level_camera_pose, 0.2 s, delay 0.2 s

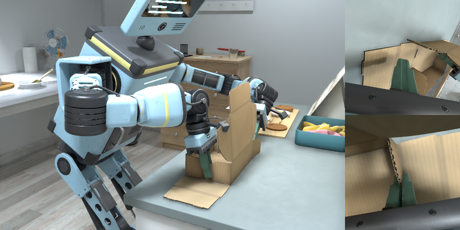R 106 419 901, 23 96 -12, -47 0 -88, 2. L 290 410 1163, -35 66 -67, -30 -76 -58, 0. Base. Camera 447, 0 27 96, 100 -1 0
R526605475523596488453500412002 L573602541465566433470424442000 B500500500

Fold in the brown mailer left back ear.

R526606475522597489454500411000 L584603532464562430471422445000
